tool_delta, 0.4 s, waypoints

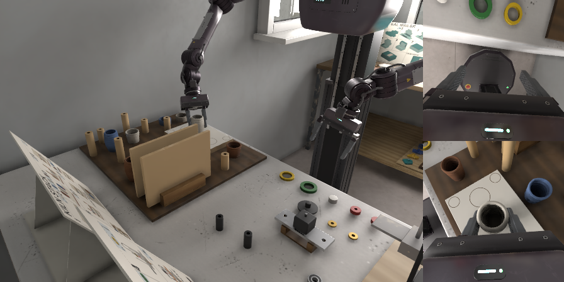R -62 542 1101, 14 76 -63, -97 0 -22, 50. L 393 532 907, -29 96 0, -68 -20 71, 110. Base. Camera 1322, -1 49 87, 100 1 0

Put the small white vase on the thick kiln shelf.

R499500500500500500514 L500500500 B500500500
